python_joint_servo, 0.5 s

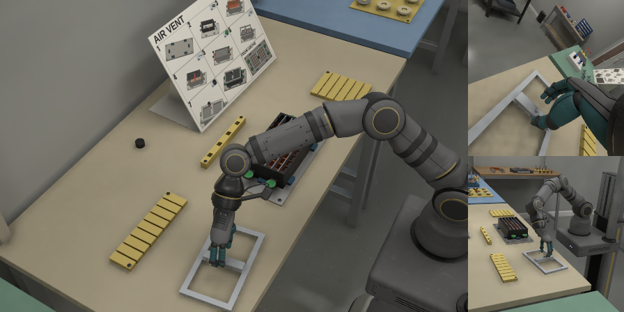R joints -3 46 41 73 7 54 -71, 464 338 904, 0 -1 -100, -14 99 -1, 36, tips 12 15 105, 20 64 105, 6 64 106. Torso joints 473. Base. Camera 76 924 1922, 36 -60 -71, -86 -50 -2
arm.servo_j([-0.054, 0.794, 0.720, 1.271, 0.117, 0.950, -1.234])
arm.gripper.move(0.036)
arm.move_thumb(0.012, 0.015, 0.105)
arm.move_index(0.020, 0.064, 0.105)
arm.move_middle(0.006, 0.064, 0.106)
torso.move(0.473)
base.move(0.000, 0.000, 0.000)

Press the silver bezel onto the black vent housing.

arm.servo_j([-0.051, 0.818, 0.716, 1.288, 0.114, 0.917, -1.252])
arm.gripper.move(0.037)
arm.move_thumb(0.013, 0.015, 0.105)
arm.move_index(0.020, 0.065, 0.105)
